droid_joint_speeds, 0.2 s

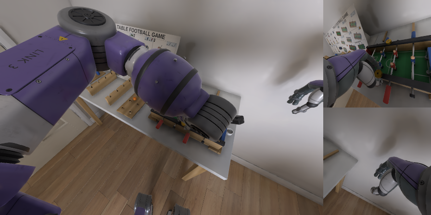R joints 136 78 -106 107 64 -62 52, 541 -394 930, 0 0 -100, 96 -27 0, 34, tips 15 22 124, 23 72 126, 6 72 126, -10 40 66. L joints 126 10 -107 122 61 -101 138, 413 -16 861, -1 -1 -100, -90 -43 1, 26, tips 14 -26 124, 24 -67 126, 5 -67 125, -10 -40 63. Torso joints 362. Base. Head 14 52. Camera 179 18 1235, 60 15 -78, 25 -97 0

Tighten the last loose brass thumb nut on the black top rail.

[0.01, 0.01, 0.01, 0.01, 0.01, -0.01, -0.01, 0.64, 0.000, 0.000, 0.000, 0.000, 0.000, 0.000, 0.000, 0.000, 0.000, 0.000, 0.000, 0.000, 0.06, -0.30, 0.00, -0.46, 0.68, -0.24, 0.90, 0.81, 0.004, -0.022, 0.005, 0.000, 0.022, -0.003, 0.004, 0.019, 0.004, 0.000, 0.000, 0.013, -0.004, 0.000, 0.000, 0.00, 0.00, 0.00]
